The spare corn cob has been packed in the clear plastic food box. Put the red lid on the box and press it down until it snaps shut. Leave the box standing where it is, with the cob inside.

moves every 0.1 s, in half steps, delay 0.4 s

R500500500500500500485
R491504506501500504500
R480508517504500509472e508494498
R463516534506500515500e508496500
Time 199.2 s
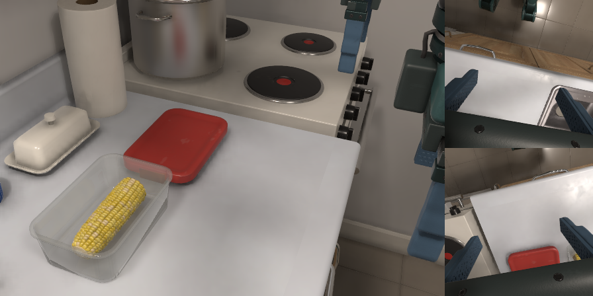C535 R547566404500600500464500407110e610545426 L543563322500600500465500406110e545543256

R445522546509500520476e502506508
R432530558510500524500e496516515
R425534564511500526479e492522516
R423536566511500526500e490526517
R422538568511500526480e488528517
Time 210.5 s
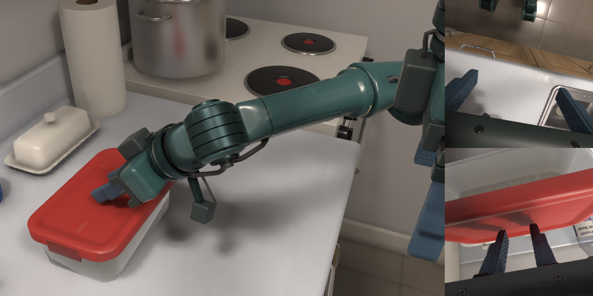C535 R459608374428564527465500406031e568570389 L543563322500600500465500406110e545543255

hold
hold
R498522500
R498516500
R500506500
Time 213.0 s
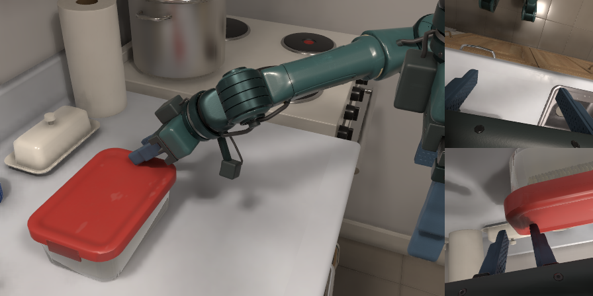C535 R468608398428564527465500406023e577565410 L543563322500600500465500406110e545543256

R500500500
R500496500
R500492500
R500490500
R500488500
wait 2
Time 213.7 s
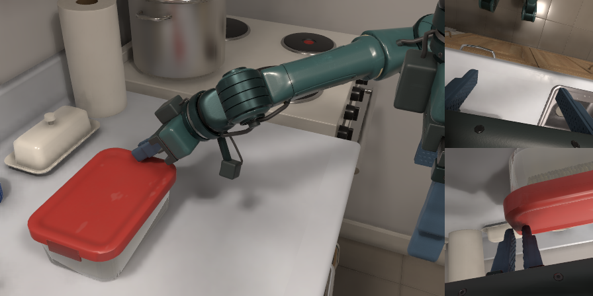C535 R468608398428564527465501406011e577565410 L543563322500600500465500406110e545543255

hold
R500502500
R500504500
R500508500
R502508500
R501506498
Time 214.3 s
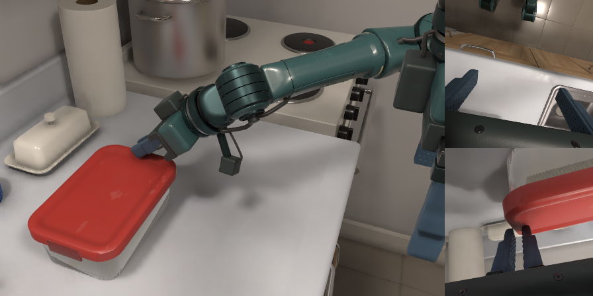C535 R468606398429564527465501406011e578565410 L543563322500600500465500406110e545543255

R500502498500500500520
hold
hold
hold
R500498502500500500526
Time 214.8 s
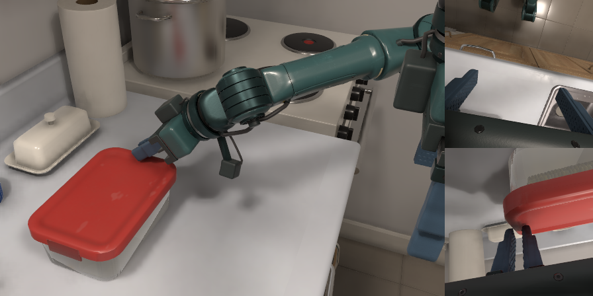C535 R468608398428564527465500406011e577565410 L543563322500600500465500406110e545543255

R500486500
R502470500500500500540e507484494
R510448498500500500535e513472495
R522430497500500500540
R544426495500500500540
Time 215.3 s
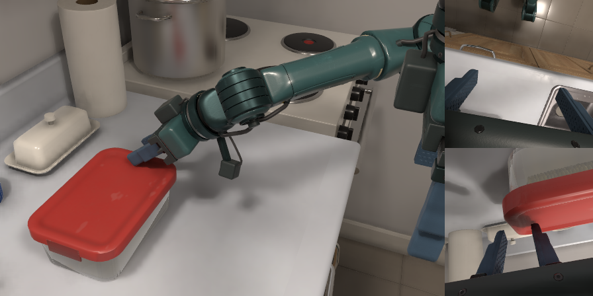C535 R468608398428564527465500406044e578565410 L543563322500600500465500406110e545543255

R564434493500500500534
R576444490
R578454489
R570466491
R558474494
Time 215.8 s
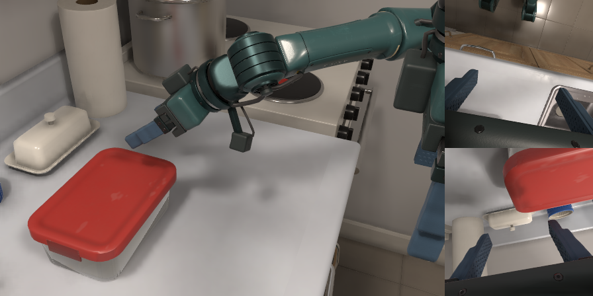C535 R475592397428564527465500406089e585555412 L543563322500600500465500406110e545543255

R542482496
R528488495
R514496497
hold
hold
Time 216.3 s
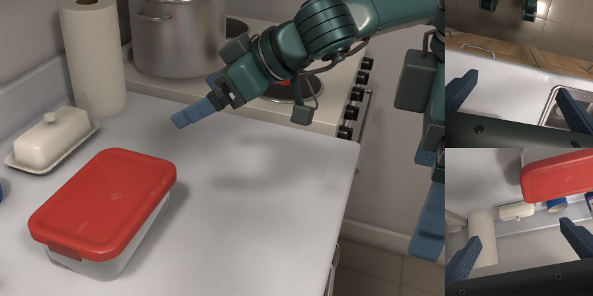C535 R493581395428564527465500406109e598548419 L543563322500600500465500406110e545543255

hold
hold
hold
hold
hold
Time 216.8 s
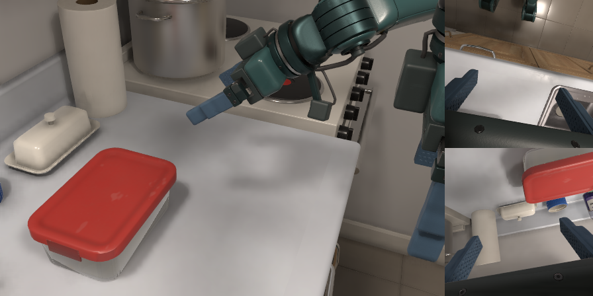C535 R495580394428564527465500406109e599547419 L543563322500600500465500406110e545543255

hold
hold
hold
hold
hold
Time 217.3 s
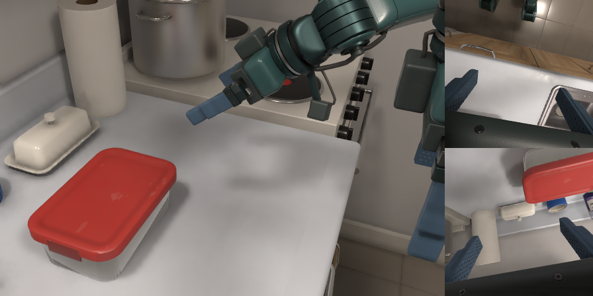C535 R495580394428564527465500406109e599547419 L543563322500600500465500406110e545543255

done
